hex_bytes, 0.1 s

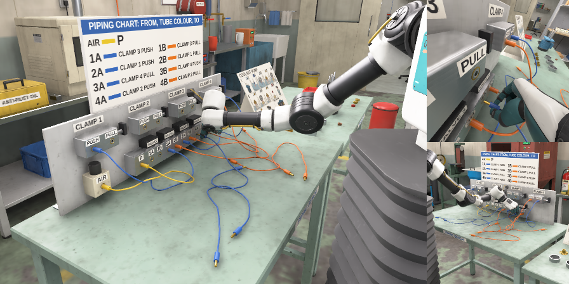R -32 470 1204, -37 91 20, 47 0 88, 1, tips 17 36 124, 16 58 125, 7 45 63, -10 42 56, -22 41 51. Base. Camera 528, 0 38 92, 100 -1 0

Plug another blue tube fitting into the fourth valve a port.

80C7FD801800800800FFF800800800800800800800800800800800800800800800800800800
